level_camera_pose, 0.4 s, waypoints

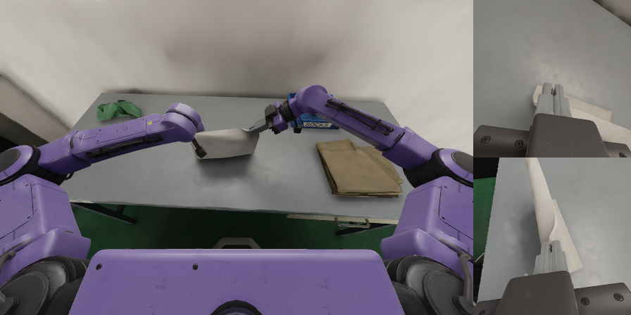R 64 442 408, -75 67 5, 0 -7 100, 3. L -168 434 403, -17 76 62, 94 -7 34, 4. Base. Head 0 57. Camera 1454, 0 84 54, 100 0 0
R516611352425567505500493600003 L458609351483576562594493534004 B500500500 E500500

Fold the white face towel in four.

R516611352426567505500493600002 L458609350483576562594494534000
